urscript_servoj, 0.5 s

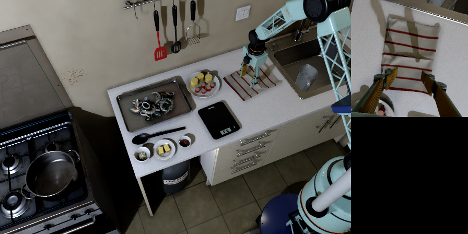R joints -5 45 104 0 31 87, 801 72 118, 1 0 -100, -99 -14 -1, 87. Torso joints 230. Base. Camera -175 873 1537, 52 -17 -84, -36 -93 -3
servoj([-0.0933, 0.7796, 1.8178, -0.0022, 0.5350, 1.5230])
rq_move(129)
set_torso([0.230])
set_base([0.000, 0.000, 0.0000])

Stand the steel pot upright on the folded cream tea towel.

servoj([-0.1097, 0.6052, 1.8802, -0.0046, 0.6596, 1.5398])
rq_move(198)
set_base([0.000, 0.000, -0.0001])
